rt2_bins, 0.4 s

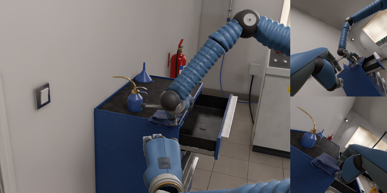R 703 -299 180, 0 -41 -91, 0 -91 41, 54, tips 27 60 197, 37 116 200, 7 164 199, -22 164 194. L 635 169 246, 32 -70 -64, -27 58 -77, 35, tips 26 -45 198, 37 -105 200, 7 -105 199, -22 -106 194. Camera 411 1042 840, 30 -88 -37, -94 -33 4

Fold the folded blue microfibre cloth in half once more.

0 128 123 130 128 128 128 166 128 128 128 128 128 128 128 128 128 128 128 128 128 128 128 128 128 128 198 128 128 128 128 128 128 128 128 128 128 128 128
